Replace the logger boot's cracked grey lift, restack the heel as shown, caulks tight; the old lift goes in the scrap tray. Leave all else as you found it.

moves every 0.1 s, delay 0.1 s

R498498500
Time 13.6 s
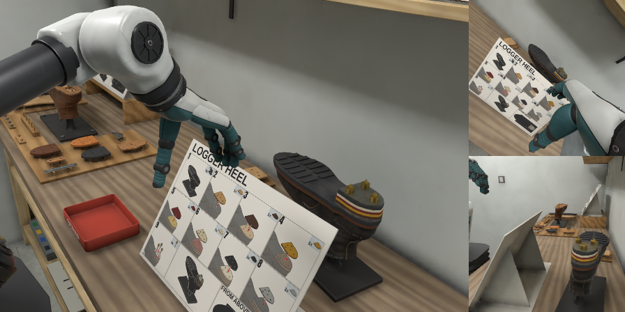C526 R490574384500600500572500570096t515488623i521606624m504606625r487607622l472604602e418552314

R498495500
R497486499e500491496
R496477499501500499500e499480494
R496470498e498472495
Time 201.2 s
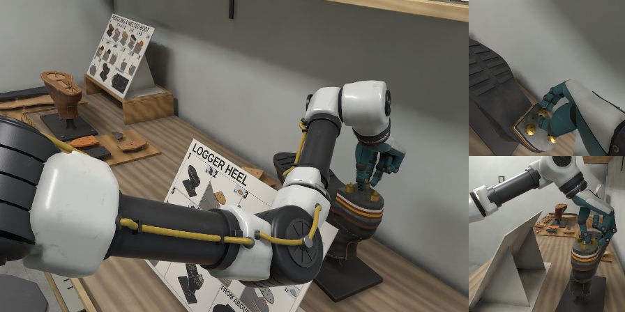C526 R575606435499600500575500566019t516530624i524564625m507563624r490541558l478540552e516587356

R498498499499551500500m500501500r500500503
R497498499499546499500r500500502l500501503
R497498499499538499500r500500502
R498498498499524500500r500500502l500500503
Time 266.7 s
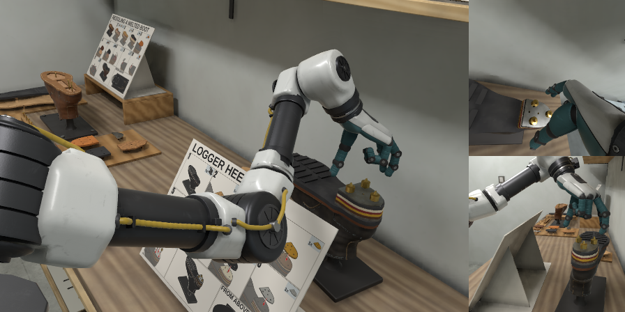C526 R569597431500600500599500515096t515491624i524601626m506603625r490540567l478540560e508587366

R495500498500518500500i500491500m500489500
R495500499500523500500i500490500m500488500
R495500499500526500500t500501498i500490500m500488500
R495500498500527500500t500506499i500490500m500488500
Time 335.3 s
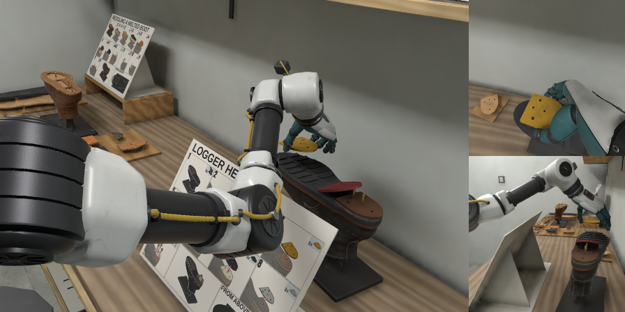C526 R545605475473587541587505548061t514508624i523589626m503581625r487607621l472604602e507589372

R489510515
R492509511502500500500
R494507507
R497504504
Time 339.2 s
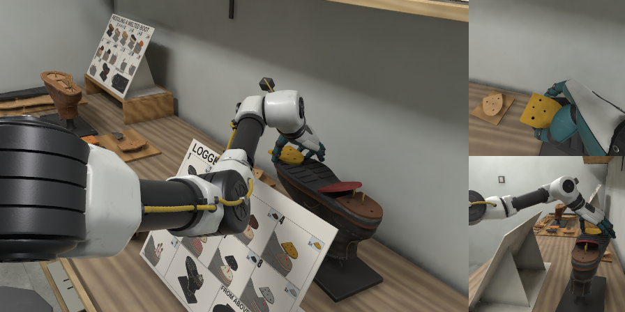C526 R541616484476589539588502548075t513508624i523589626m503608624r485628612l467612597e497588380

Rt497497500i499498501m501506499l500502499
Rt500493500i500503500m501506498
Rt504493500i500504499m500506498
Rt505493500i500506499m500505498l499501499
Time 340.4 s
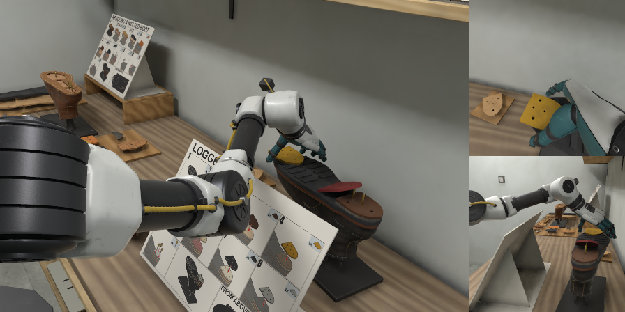C526 R541616484476589539588502548096t516494624i521598625m504622621r484629611l466617593e497588380

Rt500499500i500501500m500502500
R499497498i500501500
R499494498i500501500m500501500
R499489498t500499500i500502500m500502500
R499481499i500502499m500502499
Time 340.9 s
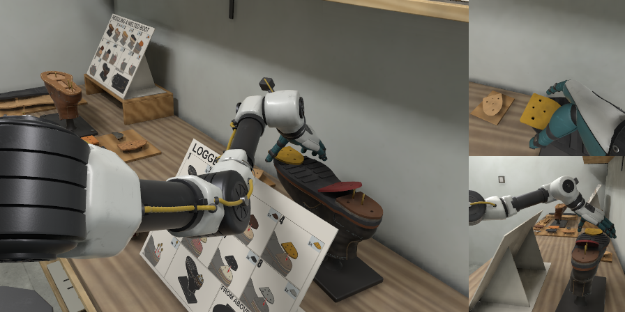C526 R541616484476589539588502548096t515492624i521602625m504625621r484629611l466617592e497588380

R500475498499500499500t500498499i500503499
R502474493497500497500t500498499i500503499
R504477487493499495500i500501500
R508483481489499493500t500499500i500501500
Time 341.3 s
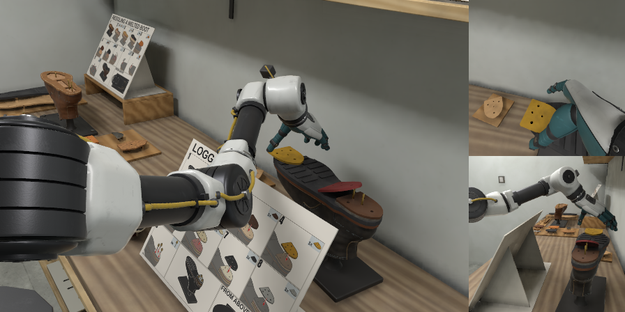C526 R542608483478590538588502548096t515490623i521605624m504626620r484629611l466617592e498585381

R511486476486498491500
R512488473484498490500i500502499
R512488473484498490500i500503499
R512489473484498490500i500502499
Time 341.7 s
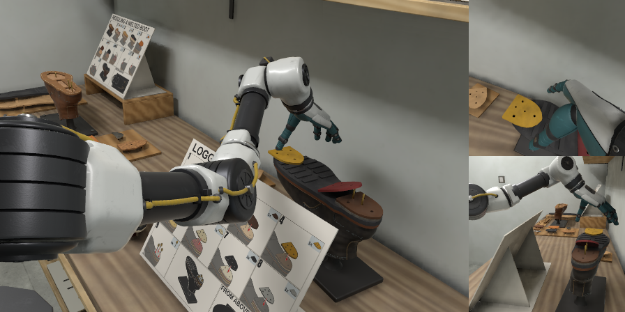C526 R547603474488597520587500550096t515489623i521606624m504626620r484629611l466617592e499583382

R512490473483498489500
R512490474483498489500i500501500
R511491475484498490500i500499500
R512491474484498490500
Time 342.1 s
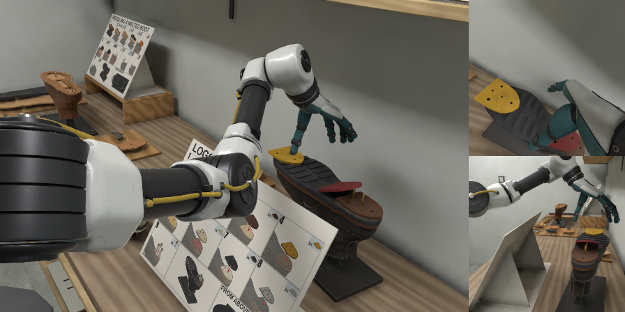C526 R553599463503600497585499552096t515489623i521609623m504626620r484629611l466617592e499581383

R512492473484499490500i500499500
R510497476485499490500i500498501
R508504480487498491500
R506512485488498493500
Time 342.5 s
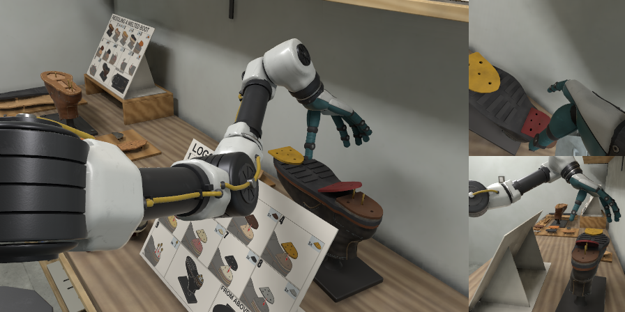C526 R559597452517596476584499554096t515489623i521607623m504626620r484629611l466617592e500581383

R504515490490499494500i500501500
R502513493493500496500
R501507495496500497500i500502499
R500502497i500503499
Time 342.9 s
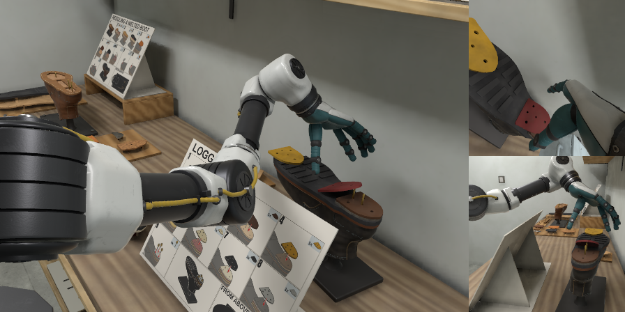C526 R561603447525589463583500556096t515489623i521607624m504626620r484629611l466617592e499584382

hold
R499498498i500502499
Ri500502499
hold
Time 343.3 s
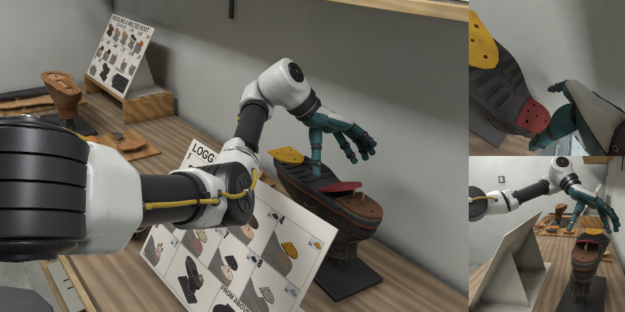C526 R561604447526589462583499556096t515489623i521609623m504626620r484629611l466617592e498585381

R499499498t500507501i500494502m500475505r503473511l506484512
R500502497i500494502
R502507495i500494501l505487509
R503513493m500494500r501491501
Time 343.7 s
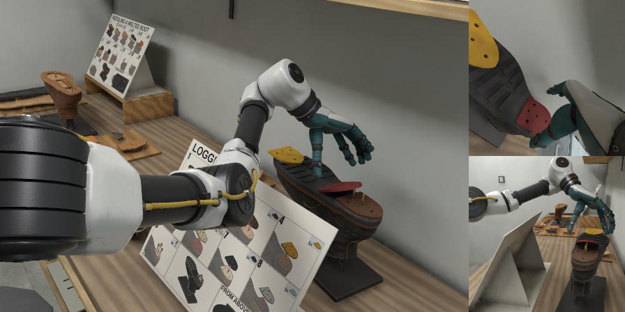C526 R562604446526589462583499556095t515494624i521601626m504607625r487608620l470606602e499585381

R504516492500501500500m500495500r500495500l501496502
R503514492
R502510493
R501506495i500504498
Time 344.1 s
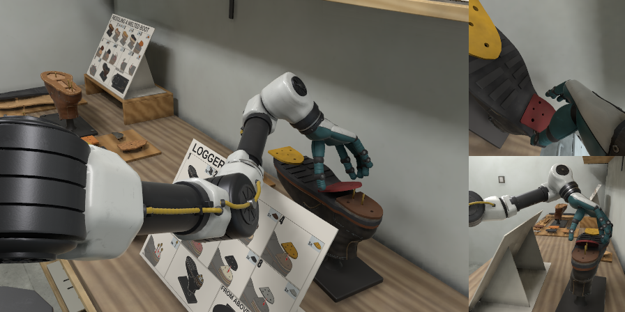C526 R564611444526589461584500555085t515496624i521596627m504599625r487599621l472599605e500588378

R500502497t500501500i500508498
Rt500506501i500505499m500498500
Rt499500500m500499500
R499498499i500499499
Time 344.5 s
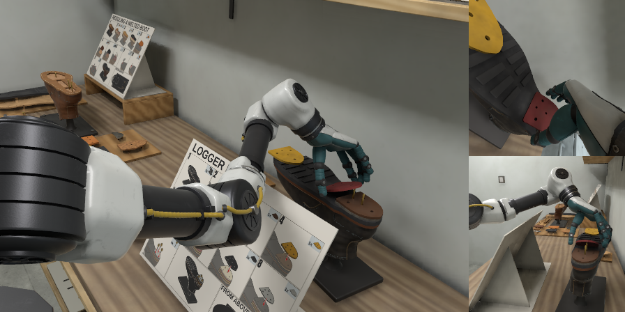C526 R564613443526589462584499555086t515498625i521600626m504598625r487598621l472598606e501590376

Rm500501500
Rt500499500i500499500
R499499498501500499500t500499500i500499500
R499500498501499498500
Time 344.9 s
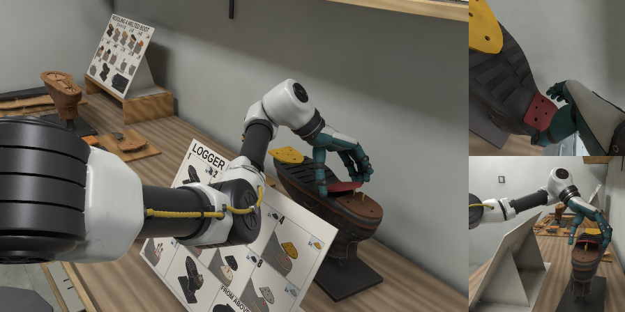C526 R564613443526589462583499555086t515497624i521599625m504597625r487598621l472598606e501589377

hold
R499498498
hold
hold
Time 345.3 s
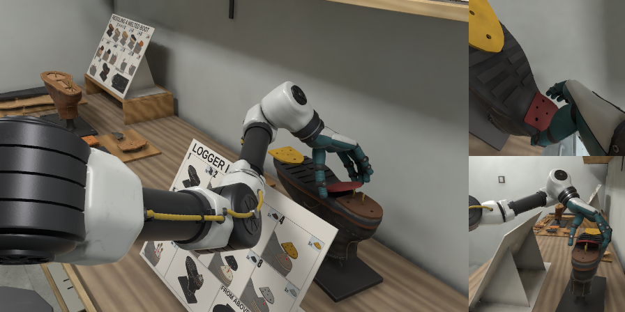C526 R564613443528588462583498556086t515496624i521598626m504598625r487598621l472598606e501591375

Rt499505500i501495501m499495500r501502500l500503498
Rt499507501
Rl500504498
Rt500506500i500495501m500496500r500502500l501501500
Rm500496500
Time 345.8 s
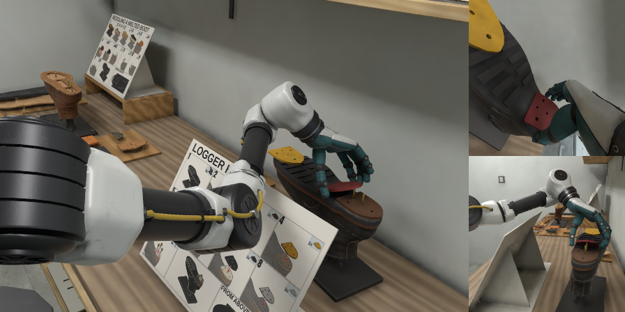C526 R564614443528588462583498556076t514502625i522593627m503593625r488600622l472601604e501591375

Rt500503500m500496500l500502499
Rt500504500m500496500r500501500
Rt500504500m500496500r500501500
Ri500501500m500496500r500501500
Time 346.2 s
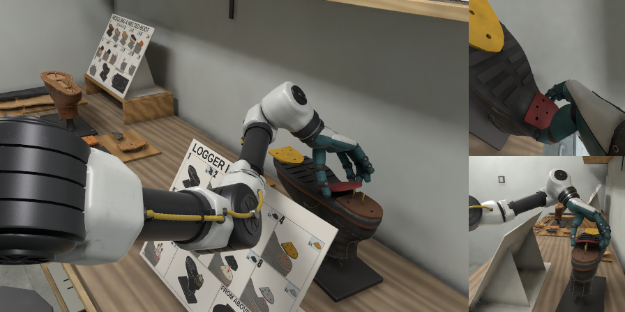C526 R564613443528588462583498556067t514506625i521589627m503588625r488602622l473603603e501591375

Rt500503500m501496500r500501500
Rr500501500
Rr500501500
Rr500501500
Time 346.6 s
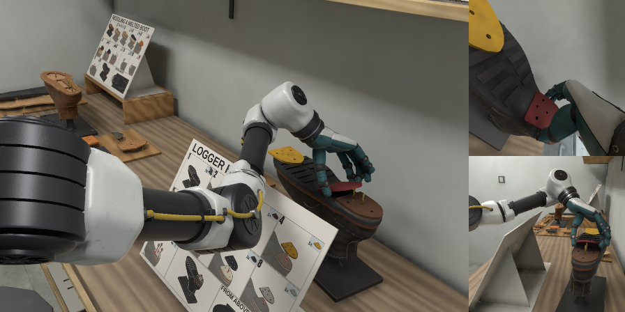C526 R564614443528588462583498556066t514507625i521590627m504587625r488603622l472604603e501591375

R499496499t498504499r500501500
R499494499r500501500
R499490499
R499484498
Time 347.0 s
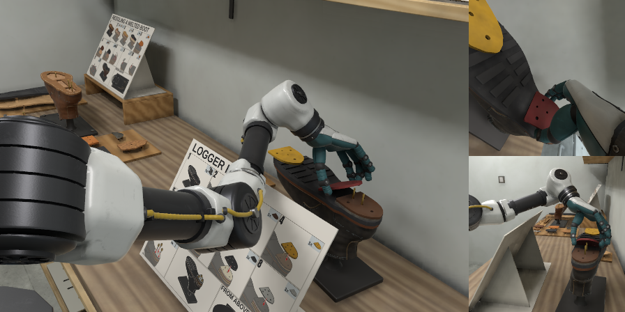C526 R564613443528588462583498556065t513508624i521590627m504587625r488604622l472604603e501590376

R498481499501500501500
R497481501503499502500
R495484504506498504500
R494486506508497507500
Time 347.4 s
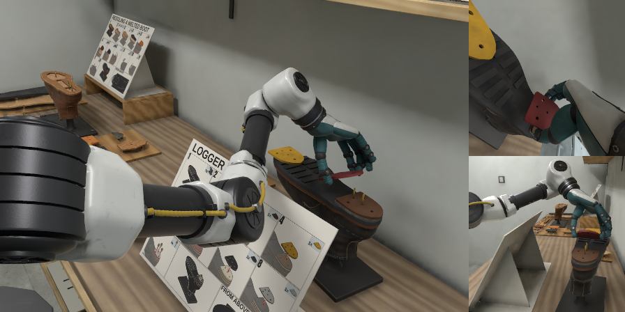C526 R564606444526590465583498556065t513508624i521590627m504587625r488604622l472604603e502589376

R492487508510497509500
R491488510512496509500
R491489510512496509500
R491489509511496510500
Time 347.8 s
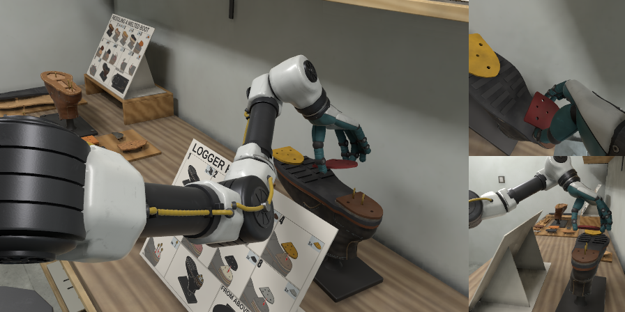C526 R560602448517596480580499560065t513508624i521590627m504587625r488604622l472604603e505587375

R491489509511496510500
R491489509511496509500
R492491508510497507500
R494493506507498505500
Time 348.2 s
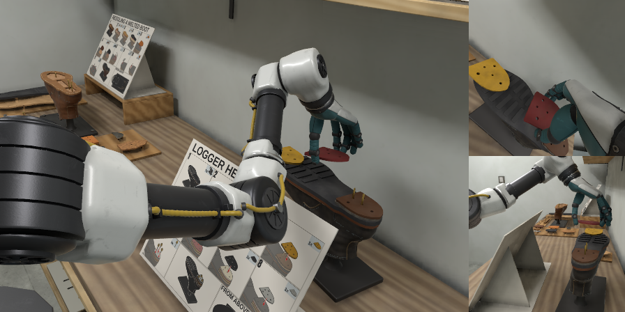C526 R557599453504600495576500565065t513508624i521590627m504587625r488604622l472604603e509586372

R496495503504499503500
hold
R499497499501500501500
hold
